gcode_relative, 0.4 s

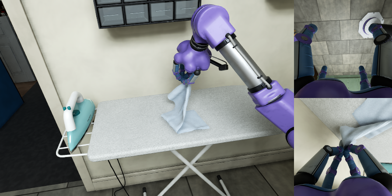R 686 -377 1046, 44 -29 -85, 59 81 2, 0, tips 0 -9 178, 13 4 178, 1 10 180, -8 1 180. L 444 406 1080, 0 0 -100, 0 -100 0, 195, tips 0 110 179, 110 0 179, 0 -110 179, -110 0 179. Camera 360 209 1357, 58 -63 -52, -76 -65 -7

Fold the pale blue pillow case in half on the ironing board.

T1 G91 G1 X0.1 Y2.6 Z0.0 A-4.1 B2.5 C8.9 S0.0
T1 M100 (thumb) 0.0 -1.3 1.4
T1 M100 (index) 0.9 0.1 1.8
T1 M100 (middle) 0.0 1.0 1.9
T1 M100 (ring) -1.3 0.0 1.9
